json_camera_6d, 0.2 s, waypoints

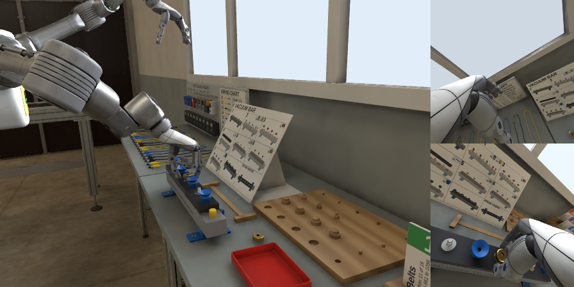R -84 92 969, 4 97 24, 100 -5 3, 21, tips 14 25 134, 17 77 136, 7 47 80, -11 43 71. L -163 -405 1278, 4 97 24, -84 17 -51, 104, tips 9 10 133, 25 -112 135, 6 -113 135, -11 -113 131. Camera 415, -5 -97 -24
{"right": {"position": [-0.084, 0.092, 0.969], "rotation": [-0.046, -0.234, 0.971, 0.998, -0.053, 0.034], "gripper": 0.021, "thumb": [0.014, 0.025, 0.134], "index": [0.017, 0.077, 0.136], "middle": [0.007, 0.047, 0.080], "ring": [-0.011, 0.043, 0.071]}, "left": {"position": [-0.163, -0.405, 1.278], "rotation": [0.539, 0.181, -0.822, -0.841, 0.168, -0.515], "gripper": 0.104, "thumb": [0.009, 0.010, 0.133], "index": [0.025, -0.112, 0.135], "middle": [0.006, -0.113, 0.135], "ring": [-0.011, -0.113, 0.131]}}

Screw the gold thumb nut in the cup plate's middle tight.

{"right": {"position": [-0.083, 0.091, 0.969], "rotation": [-0.705, -0.141, 0.695, 0.708, -0.201, 0.677], "gripper": 0.022, "thumb": [0.014, 0.026, 0.134], "index": [0.017, 0.077, 0.136], "middle": [0.007, 0.048, 0.080], "ring": [-0.011, 0.044, 0.070]}, "left": {"position": [-0.163, -0.405, 1.278], "rotation": [0.540, 0.180, -0.822, -0.841, 0.169, -0.514], "gripper": 0.104, "thumb": [0.009, 0.010, 0.133], "index": [0.025, -0.112, 0.135], "middle": [0.006, -0.113, 0.135], "ring": [-0.011, -0.113, 0.131]}}
